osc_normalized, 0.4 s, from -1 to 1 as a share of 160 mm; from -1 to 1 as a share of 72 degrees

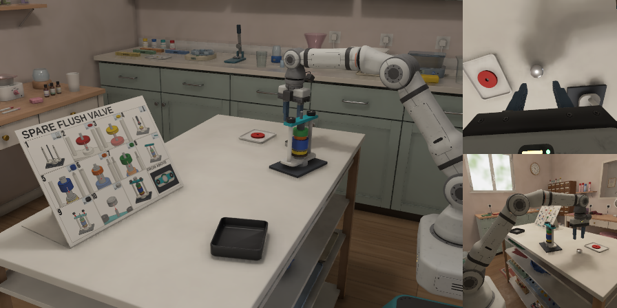R 649 -197 108, 0 0 -100, -92 39 -1, 48. Base. Camera 261 1426 597, 34 -87 -35, -93 -36 0

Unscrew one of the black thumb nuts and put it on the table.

[-0.083, 0.159, 0.420, -0.001, -0.002, 0.000, 0.16, 0.000, 0.000, 0.000]
